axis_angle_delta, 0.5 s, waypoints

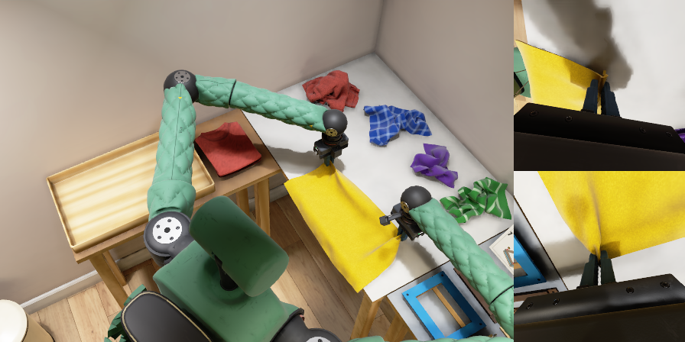R 647 -162 64, -1 0 -100, 35 94 0, 6. L 731 196 58, -1 -1 -100, 94 -35 0, 8. Base. Camera -242 -414 1620, 41 41 -82, 67 -74 -4

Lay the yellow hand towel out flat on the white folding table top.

right position: 8.4 -3.0 -1.6; rotation: -0.33 -0.93 0.17 0.3; gripper: 0.5
left position: 7.6 -2.9 -1.2; rotation: -0.14 -0.99 0.00 0.3; gripper: 0.8
base: 0.0 0.0 0.0
